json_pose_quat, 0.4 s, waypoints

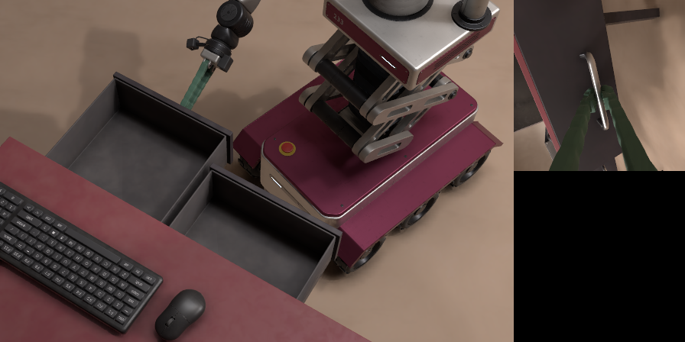R 515 -199 574, 86 28 -42, -40 -13 -91, 5. Camera 1134 773 2198, -34 -38 -86, -77 64 2
{"arm": {"position": [0.515, -0.199, 0.574], "rotation": [0.435, -0.683, 0.494, -0.317], "gripper": 0.005}}

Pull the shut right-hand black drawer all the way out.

{"arm": {"position": [0.503, -0.200, 0.574], "rotation": [0.436, -0.685, 0.492, -0.313], "gripper": 0.000}}
